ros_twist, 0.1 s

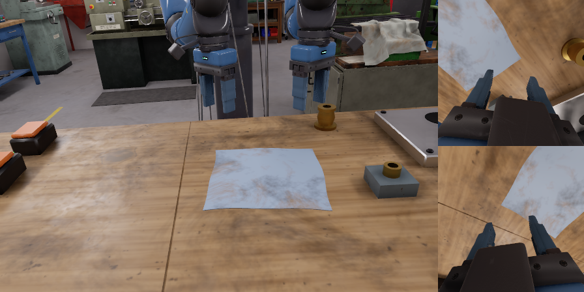R 572 -59 132, 4 2 -100, 77 64 4, 62. L 591 145 133, 4 -2 -100, -64 77 -4, 62. Camera 1310 -47 402, -89 -2 -46, 1 100 -6

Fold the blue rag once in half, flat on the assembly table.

right_twist: {linear: {x: 0.007, y: -0.001, z: -0.117}, angular: {x: 0.00, y: 0.00, z: 0.00}}
right_gripper: {position: 0.062}
left_twist: {linear: {x: 0.001, y: 0.000, z: -0.116}, angular: {x: 0.00, y: 0.00, z: 0.00}}
left_gripper: {position: 0.062}
